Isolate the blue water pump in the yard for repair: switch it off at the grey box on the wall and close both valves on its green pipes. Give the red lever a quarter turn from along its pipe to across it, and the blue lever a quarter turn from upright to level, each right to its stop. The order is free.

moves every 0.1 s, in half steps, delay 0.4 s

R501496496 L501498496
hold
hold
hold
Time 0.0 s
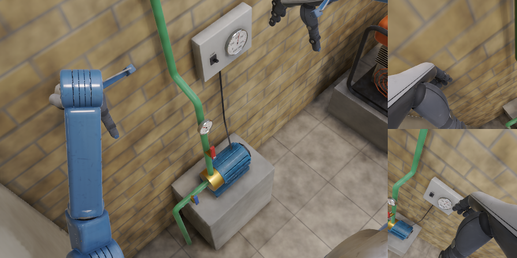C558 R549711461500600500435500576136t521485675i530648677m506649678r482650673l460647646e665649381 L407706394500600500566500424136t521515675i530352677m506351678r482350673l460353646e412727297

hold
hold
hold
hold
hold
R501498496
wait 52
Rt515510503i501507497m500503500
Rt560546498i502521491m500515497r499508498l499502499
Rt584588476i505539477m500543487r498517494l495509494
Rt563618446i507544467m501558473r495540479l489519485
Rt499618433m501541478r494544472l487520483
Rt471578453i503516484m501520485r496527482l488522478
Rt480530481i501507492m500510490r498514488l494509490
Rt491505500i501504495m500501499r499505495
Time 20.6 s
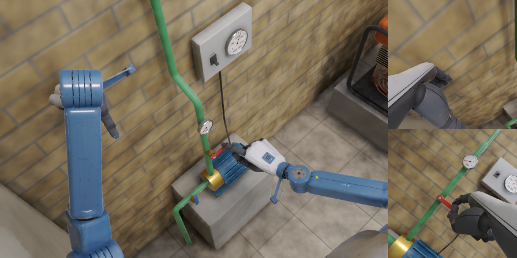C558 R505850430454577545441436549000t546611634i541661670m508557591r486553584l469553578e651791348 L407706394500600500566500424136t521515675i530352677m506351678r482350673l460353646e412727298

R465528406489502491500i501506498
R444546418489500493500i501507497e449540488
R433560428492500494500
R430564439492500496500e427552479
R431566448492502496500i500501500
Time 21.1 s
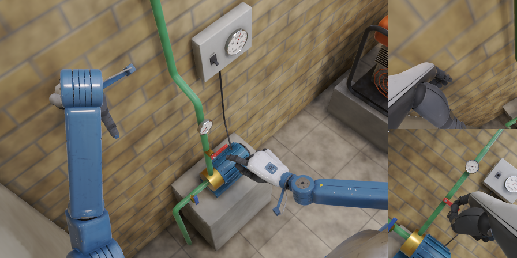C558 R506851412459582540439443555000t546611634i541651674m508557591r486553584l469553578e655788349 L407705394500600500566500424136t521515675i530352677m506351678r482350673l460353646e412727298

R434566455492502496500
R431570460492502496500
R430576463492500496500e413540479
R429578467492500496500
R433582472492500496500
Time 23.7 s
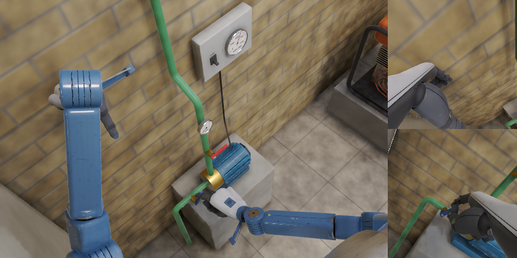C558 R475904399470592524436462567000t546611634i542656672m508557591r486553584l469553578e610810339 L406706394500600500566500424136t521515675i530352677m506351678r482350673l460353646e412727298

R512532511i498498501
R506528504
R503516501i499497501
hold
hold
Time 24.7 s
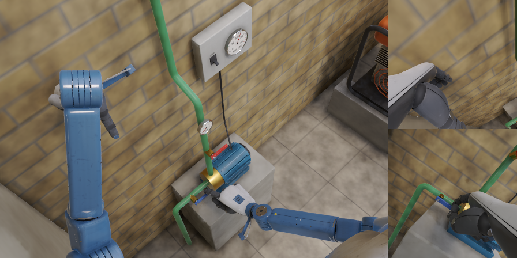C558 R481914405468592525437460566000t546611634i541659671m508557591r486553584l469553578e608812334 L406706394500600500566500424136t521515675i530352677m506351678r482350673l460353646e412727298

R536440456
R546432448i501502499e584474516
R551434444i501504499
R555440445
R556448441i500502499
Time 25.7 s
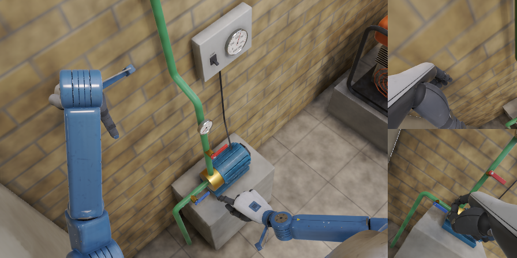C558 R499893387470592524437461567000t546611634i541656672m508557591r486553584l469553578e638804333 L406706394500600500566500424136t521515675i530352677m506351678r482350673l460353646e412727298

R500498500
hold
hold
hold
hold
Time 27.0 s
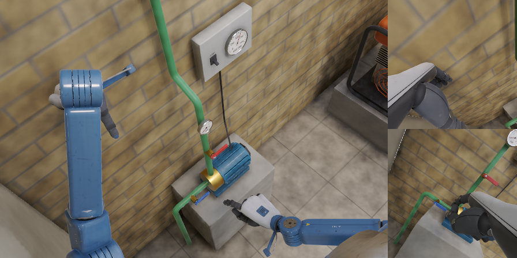C558 R504891383470592524437462567000t546611634i541656672m508557591r486553584l469553578e643802332 L407706394500600500566500424136t521515675i530352677m506351678r482350673l460353646e412727298

done
